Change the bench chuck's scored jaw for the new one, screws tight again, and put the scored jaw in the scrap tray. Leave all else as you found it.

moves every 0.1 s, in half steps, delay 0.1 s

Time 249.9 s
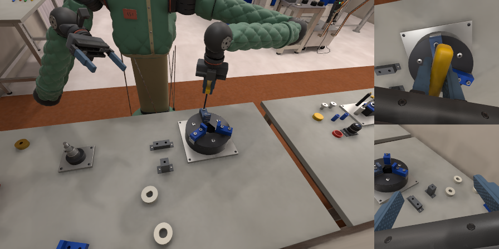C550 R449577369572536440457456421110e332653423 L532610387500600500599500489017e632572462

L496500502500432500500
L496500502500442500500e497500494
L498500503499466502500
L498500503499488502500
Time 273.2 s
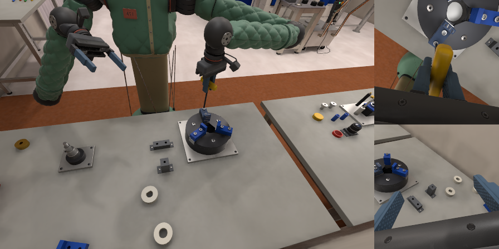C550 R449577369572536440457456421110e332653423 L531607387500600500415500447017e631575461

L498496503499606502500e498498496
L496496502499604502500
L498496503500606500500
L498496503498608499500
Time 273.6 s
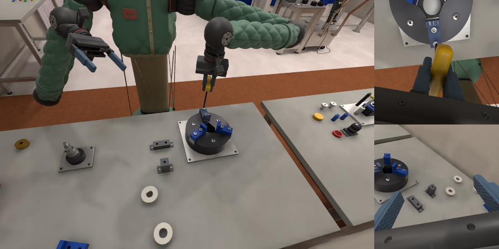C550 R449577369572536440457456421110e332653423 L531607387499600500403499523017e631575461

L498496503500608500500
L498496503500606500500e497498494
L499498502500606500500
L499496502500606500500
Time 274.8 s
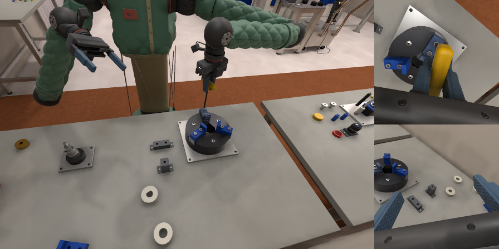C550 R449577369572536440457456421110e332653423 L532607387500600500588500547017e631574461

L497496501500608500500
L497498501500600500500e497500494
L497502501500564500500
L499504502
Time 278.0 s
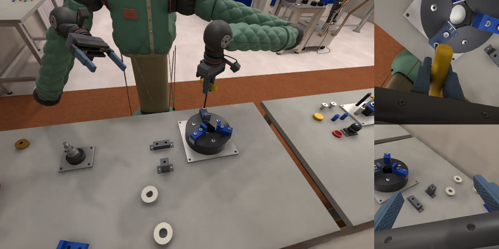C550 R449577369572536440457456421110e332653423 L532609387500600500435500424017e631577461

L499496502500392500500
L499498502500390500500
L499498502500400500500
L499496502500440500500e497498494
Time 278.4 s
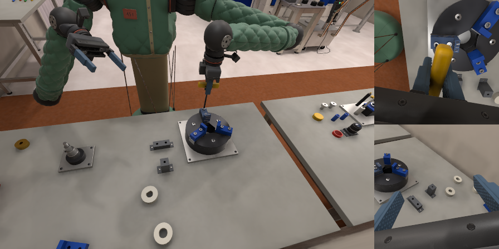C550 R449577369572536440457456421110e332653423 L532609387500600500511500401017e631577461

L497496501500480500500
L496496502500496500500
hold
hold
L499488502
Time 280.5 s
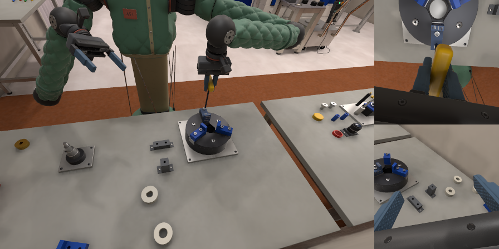C550 R449577369572536440457456421110e332653423 L533605384500600500400500503017e630575460

L499498497500598500500
L499498497500594500500e499500495
L498498499500596500500
L498498499500596500500
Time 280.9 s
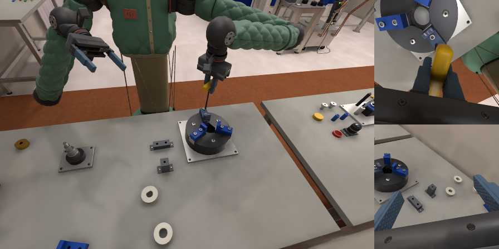C550 R449577369572536440457456421110e332653423 L533605383500600500428500569017e630575459

L499498497500596500500
L499498497500594500500
L498498496500594500500e498498492
L497498498500598500500
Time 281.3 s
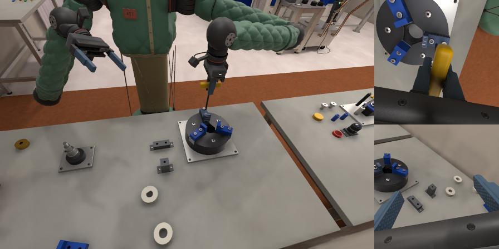C550 R449577369572536440457456421110e332653423 L533605382500600500492500600017e630576459

L498496499500598500500
L499496497499594502500
L499496497500594500500
L499498497500598500500
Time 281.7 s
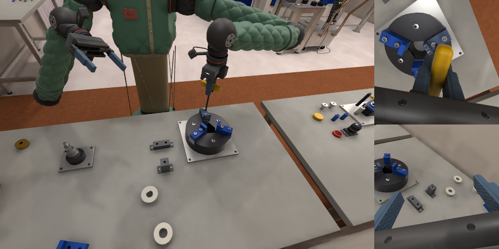C550 R449577369572536440457456421110e332653423 L533606381500600500560500580017e630575458

L498498496500598500500e496500491
L498498496500596500500
L499496497498596499500
L498498499500594500500
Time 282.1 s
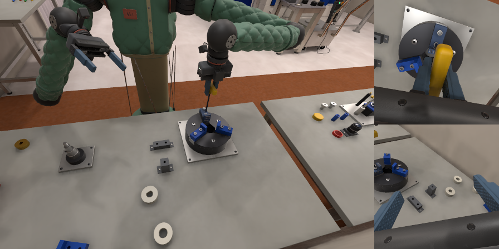C550 R449577369572536440457456421110e332653423 L533606380500600500598500519017e629575458

L498498499500588500500
L498498499500574500500
L498496499500560500500e499500495
L498496499500546500500
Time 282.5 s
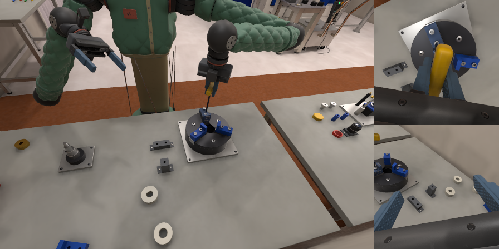C550 R449577369572536440457456421110e332653423 L534606380500600500590500456017e629576458

L498496499498532499500
L497498501498518499500
hold
hold
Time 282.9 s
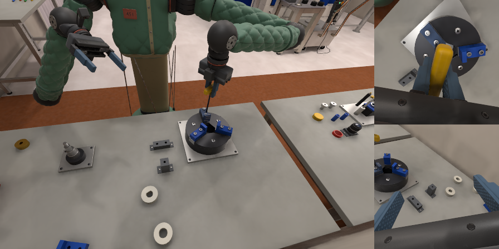C550 R449577369572536440457456421110e332653423 L534606379500600500576500435017e629575457

L498502503500500500500
L498508503
L498510503
L499510502500498500500
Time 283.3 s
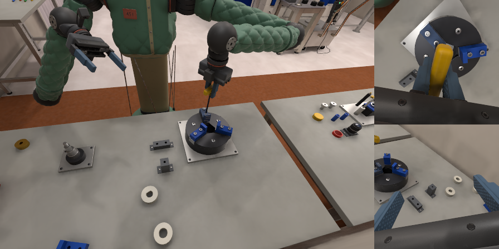C550 R449577369572536440457456421110e332653423 L534607379500600500575500434017e629576458

L499508502500482500500
L498506503500462500500
L496506502500444500500
L499506502500434500500
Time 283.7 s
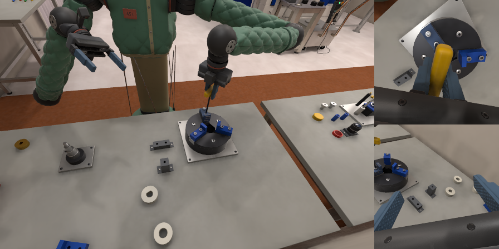C550 R449577369572536440457456421110e332653423 L534609379500600500584500445017e629576458

L499506502500432500500e499502497
L498502503500430500500
L498500503500430500500
L496500502500432500500
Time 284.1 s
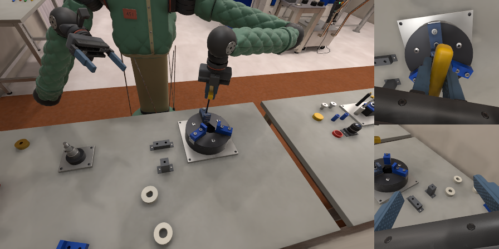C550 R449577369572536440457456421110e332653423 L534610379500600500600500493017e630576458

L496500502500434500500
L496500502500440500500
L498500503500462500500
hold
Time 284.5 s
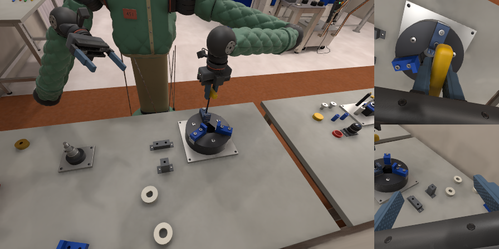C550 R449577369572536440457456421110e332653423 L534610380500600500592500540017e629577458

hold
hold
L497500501502458501500
L497498501502416501500
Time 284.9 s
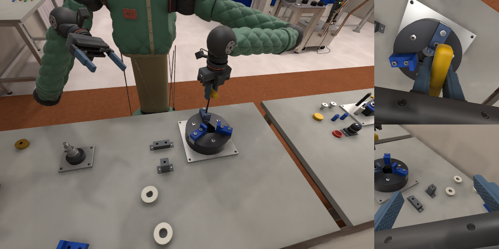C550 R449577369572536440457456421110e332653423 L534610380500600500589500545017e629577459

L496498502500400500500e497502494
L496498502500396500500
L496498502500398500500
L496498502500400500500
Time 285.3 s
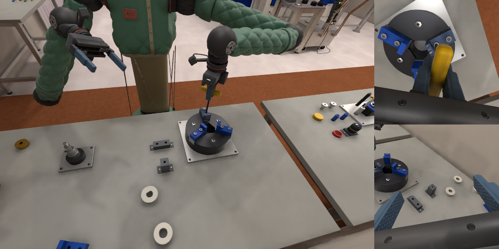C550 R449577369572536440457456421110e332653423 L534610379500600500539500592017e629577458

L496498502500398500500
L496498502500400500500
L496498502500398500500e497502494
L495498501500398500500
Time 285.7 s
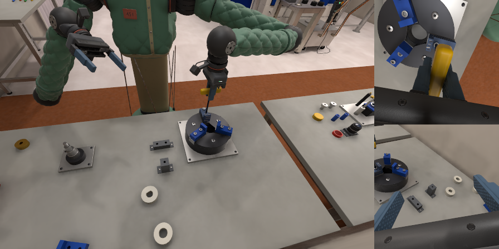C550 R449577369572536440457456421110e332653423 L534610379500600500466500594017e629579458

L495498501500398500500
L496498502500400500500
L497498501499398502500
L497498501499398502500
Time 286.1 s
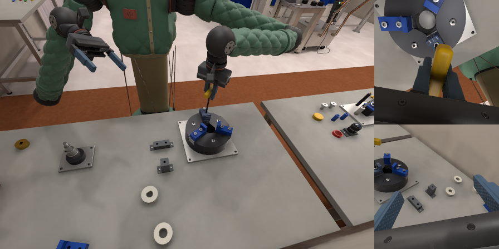C550 R449577369572536440457456421110e332653423 L533610379501600500410500544017e629579458

L497498501500396500500e497504494
L497498501500396500500
L497498501499398502500
L497498501499398502500
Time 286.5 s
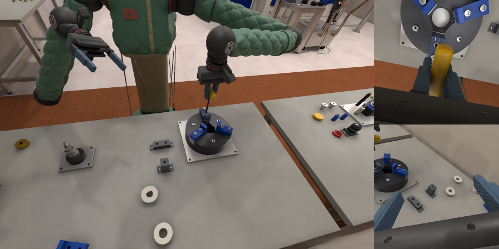C550 R449577369572536440457456421110e332653423 L533610379500600500405501469017e629579457

L497498501500398500500
L497498501500398500500e495504493
L496498502497398501500
L496498502497398501500
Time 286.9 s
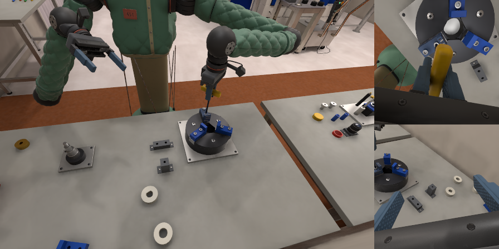C550 R449577369572536440457456421110e332653423 L534610379500600501453501412017e628580457

L497498501499398502500
L497496501499408502500
L497488501
L497482501499502502500
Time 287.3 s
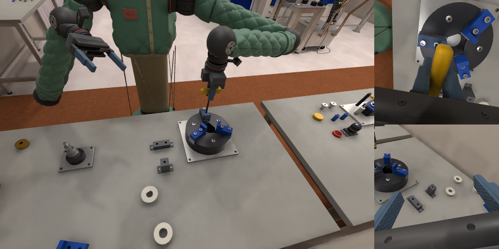C550 R449577369572536440457456421110e332653423 L534610379500600500525500403017e628581457

L497482501499554502500e499492495
L496490502498590499500e500492496
L496496502498606499500
L496496502500606500500
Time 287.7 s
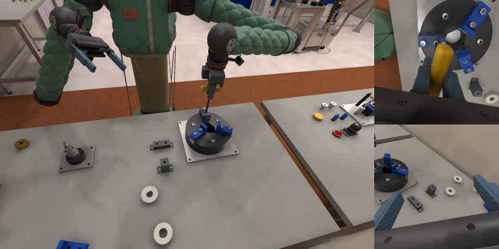C550 R449577369572536440457456421110e332653423 L533608379500600500494500400017e628580457

L499496502500606500500
L499496502500606500500
L496496502500606500500
L496496502498606499500e499496495
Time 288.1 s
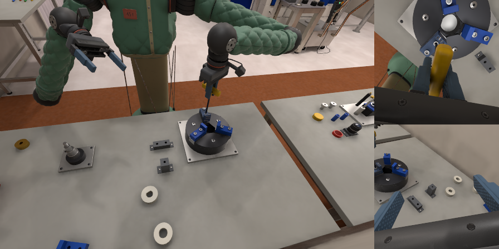C550 R449577369572536440457456421110e332653423 L534608379500600500424500435017e628580457

L496496502498608499500
L498496503500608500500
L498498503500606500500
L499498502500604500500
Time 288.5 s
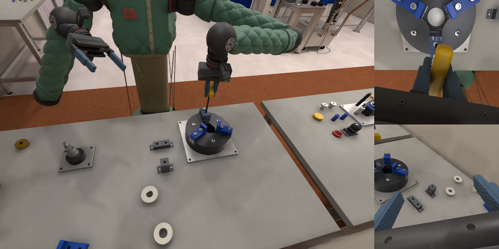C550 R449577369572536440457456421110e332653423 L533607379500600500401500511017e629579457

L499496502500604500500
L498496503500606500500e497494494
L498496503500608500500
L498496503500608500500
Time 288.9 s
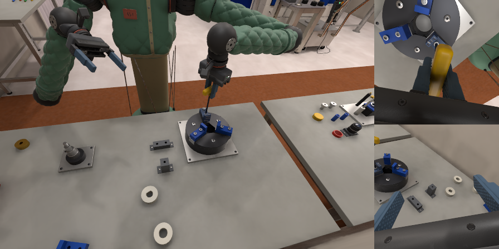C550 R449577369572536440457456421110e332653423 L533608379500600500438500579017e629578457

L499496502500608500500
L499496502500606500500
L499496502500608500500
L497496501500604500500e499500495
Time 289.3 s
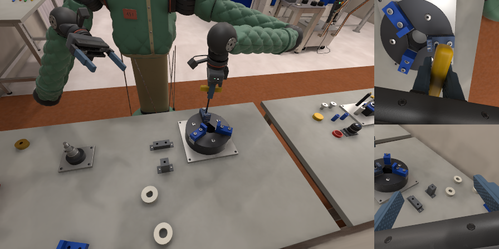C550 R449577369572536440457456421110e332653423 L534608380500600500515500599017e629578458

L497496501500606500500
L497496501500608500500
L499498502500606500500
L499496502500606500500e499498495
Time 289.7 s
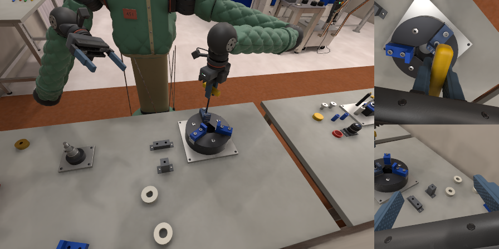C550 R449577369572536440457456421110e332653423 L534608379500600500581500558017e629577458

L499496502500608500500
L496496502500600500500
L496500502500562500500
L497504501
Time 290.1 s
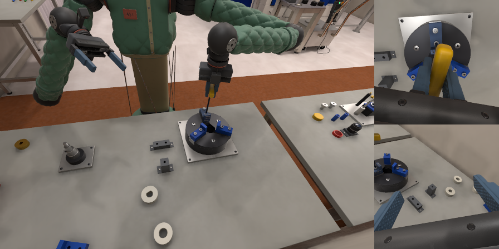C550 R449577369572536440457456421110e332653423 L534608379500600500599500484017e629577458

L497508501
L496506502
L496502502
hold
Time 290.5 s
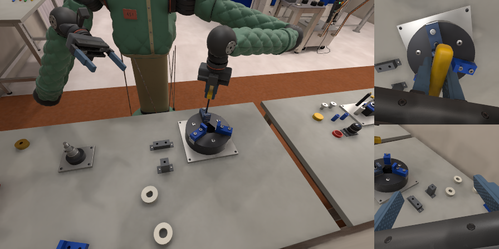C550 R449577369572536440457456421110e332653423 L534610379500600501597500475017e629578458

hold
L499498502499456502500
L499498502499410502500
L498498503500394500500e498502496
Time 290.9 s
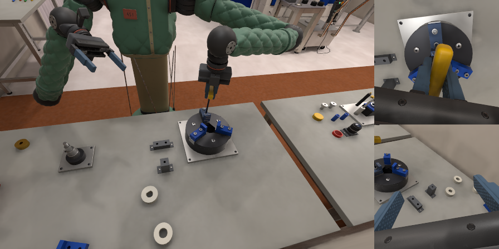C550 R449577369572536440457456421110e332653423 L534610379500600500600500498017e629578458

L496498502500392500500
L496498502500394500500
L496498502500392500500
L496498502500392500500
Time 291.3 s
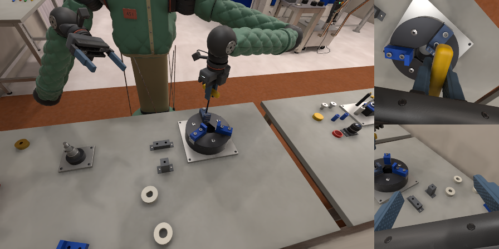C550 R449577369572536440457456421110e332653423 L534610379500600500571500571017e629578458

L496498502500390500500e497504494
L496498502500392500500
L496498502500390500500
L496498502500394500500
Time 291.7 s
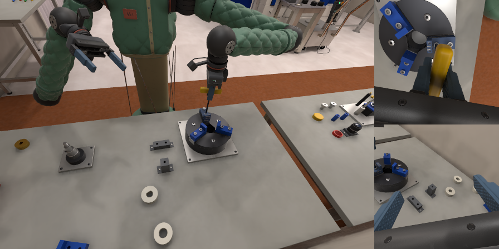C550 R449577369572536440457456421110e332653423 L534610379500600500496500600017e629579458

L496498502500392500500
L497498501499392502500e498504496
L497498501499392502500
L497498501499390502500
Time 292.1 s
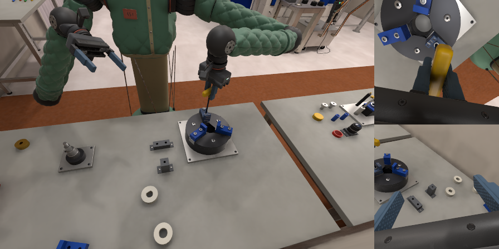C550 R449577369572536440457456421110e332653423 L534610379500600500424500565017e629579458

L497498501500392500500
L497498501500392500500
L497498501500392500500e495504493
L497498501499392502500
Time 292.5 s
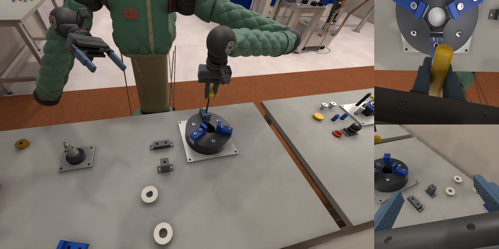C550 R449577369572536440457456421110e332653423 L533610379500600501401500489017e628581457

L497498501497392501500
L497496501498390499500
L497496501500390500500
L497496501499392502500e496502495
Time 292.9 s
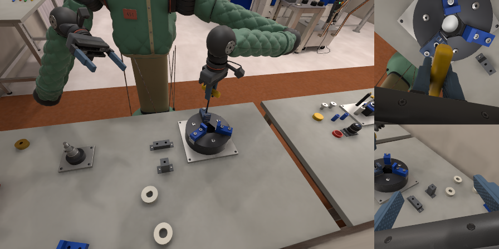C550 R449577369572536440457456421110e332653423 L534609379500600501440501420017e628581457

L497496501497392501500
L498496503498392499500
L497496501498402499500
L497488501
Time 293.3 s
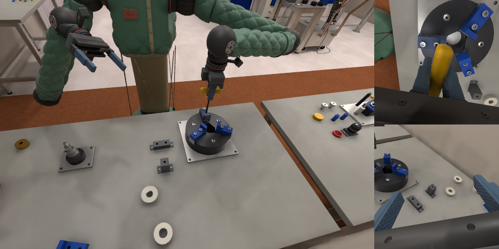C550 R449577369572536440457456421110e332653423 L534609379500600500516500401017e628582457

L497482501499502502500
L497484501499554502500
L498490503500590500500
L498494503498604499500e497496494
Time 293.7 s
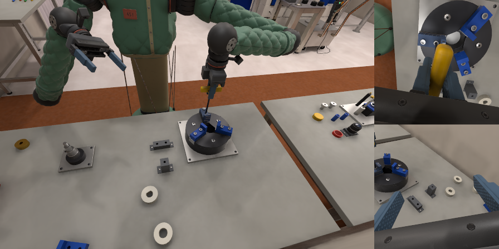C550 R449577369572536440457456421110e332653423 L534607379500600500503500400017e628582457

L496496502498606499500
L496498502500606500500
L496498502500606500500
L497496501500606500500
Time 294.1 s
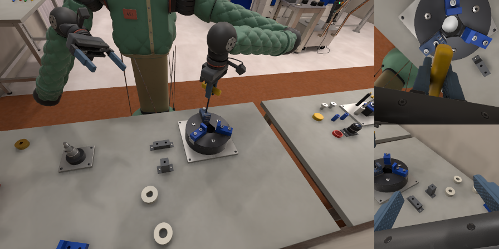C550 R449577369572536440457456421110e332653423 L533607379500600500431500428017e628581457

L498496503500608500500e497496494
L498496503500606500500
L498496503499606502500
L497496501500608500500
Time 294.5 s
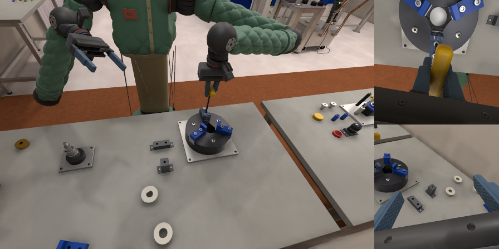C550 R449577369572536440457456421110e332653423 L533607379500600500400500501017e628580457

L497496501498604499500
L496496502500606500500e499496495
L498496503500606500500
L499496502500606500500
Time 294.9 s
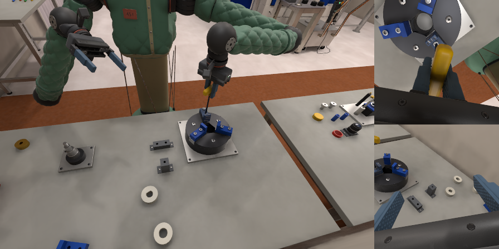C550 R449577369572536440457456421110e332653423 L533607379500600500431500572017e628579457

L498498503500608500500
L498496503500608500500
L499496502500608500500
L499496502500606500500e499496495
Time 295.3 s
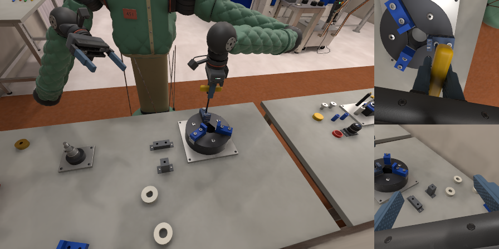C550 R449577369572536440457456421110e332653423 L533607380500600500504500600017e629579457

L499498502500608500500
L499496502500606500500
L499496502500608500500
L499496502500606500500
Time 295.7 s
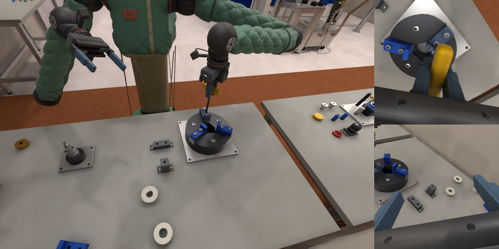C550 R449577369572536440457456421110e332653423 L534607379500600500575500566017e629578458

L497496501500606500500
L497496501500608500500e499498495
L497496501500598500500
L498500503500564500500
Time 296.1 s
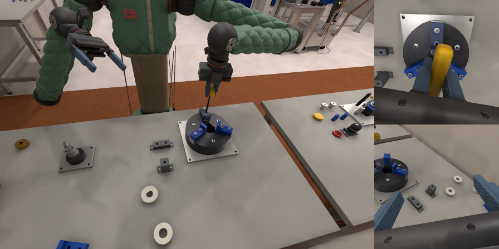C550 R449577369572536440457456421110e332653423 L534607379500600500600500493017e629578458

L498506503
L499508502
L497506501
hold
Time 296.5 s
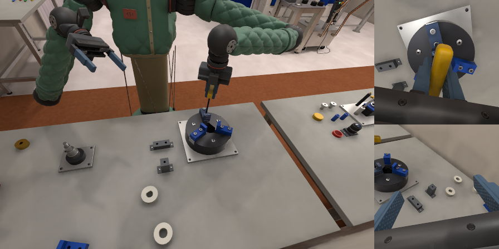C550 R449577369572536440457456421110e332653423 L534609379500600500597500474017e629578458

hold
hold
L496498502498456499500
L498496503498410499500
L498496503500394500500
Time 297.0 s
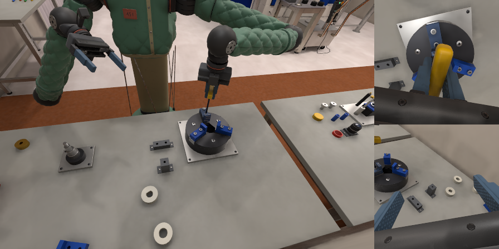C550 R449577369572536440457456421110e332653423 L534609379500600500599500488017e629578458

L499496502500390500500e497500494
L496496502500392500500
L496496502500390500500
L496496502500390500500
